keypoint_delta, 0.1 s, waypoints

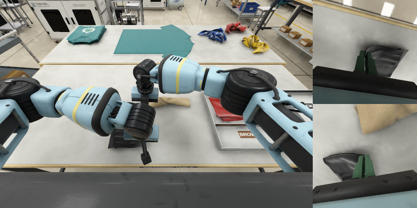R -55 483 343, -8 99 -13, 100 8 -1, 4. L -56 481 187, -7 99 13, -100 -7 0, 5. Base. Head 0 52. Camera 1360, 0 79 62, 100 0 0

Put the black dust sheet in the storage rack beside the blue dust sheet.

R491470500503500500493500500 L491470500494500500502500500 B500500500 E496497
